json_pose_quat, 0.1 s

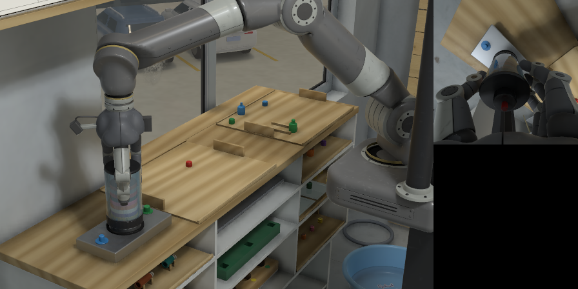R 454 536 131, 0 0 -100, 67 -74 0, 74, tips 0 -51 176, 30 35 178, 0 46 178, -30 35 178. Base. Camera -487 1555 812, 52 -76 -39, -82 -57 1
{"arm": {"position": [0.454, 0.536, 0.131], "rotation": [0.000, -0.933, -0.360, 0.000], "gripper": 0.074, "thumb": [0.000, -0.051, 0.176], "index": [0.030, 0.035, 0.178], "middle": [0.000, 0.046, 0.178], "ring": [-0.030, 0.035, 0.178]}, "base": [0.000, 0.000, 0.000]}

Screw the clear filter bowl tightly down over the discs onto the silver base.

{"arm": {"position": [0.454, 0.538, 0.129], "rotation": [0.000, -0.835, -0.550, 0.001], "gripper": 0.078, "thumb": [0.000, -0.054, 0.176], "index": [0.030, 0.038, 0.178], "middle": [0.000, 0.049, 0.178], "ring": [-0.030, 0.038, 0.178]}}
